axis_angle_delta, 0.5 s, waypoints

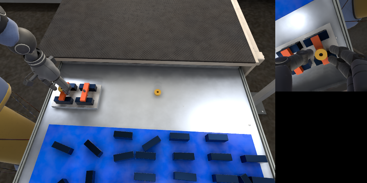R 433 190 84, 0 1 -100, -94 33 0, 38, tips 0 -31 177, 15 29 178, -15 30 178. Base. Camera 848 -98 670, -12 49 -86, 98 20 -3

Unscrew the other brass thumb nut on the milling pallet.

position: -0.1 0.0 0.1; rotation: 0.00 0.00 -1.00 54.6; gripper: 2.3; thumb: 0.0 0.5 0.0; index: 0.0 -1.0 0.0; middle: 0.0 -0.6 0.0
base: 0.0 0.0 0.0
